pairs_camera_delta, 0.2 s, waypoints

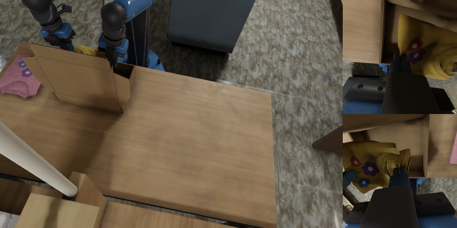R -381 -231 891, 11 52 85, -98 -9 18, 3. L -225 -198 906, -22 46 86, -96 -26 -11, 4. Base. Camera 901, 10 -49 -87

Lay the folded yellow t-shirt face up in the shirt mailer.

R: position x=-19 y=+6 z=+16 rotation rx=-0.1 ry=-0.1 rz=+0.1 grip=-3 | L: position x=-19 y=+4 z=+13 rotation rx=-0.1 ry=-0.1 rz=+0.1 grip=-2 | base forward=+0 left=+0 turn_left=+0.0
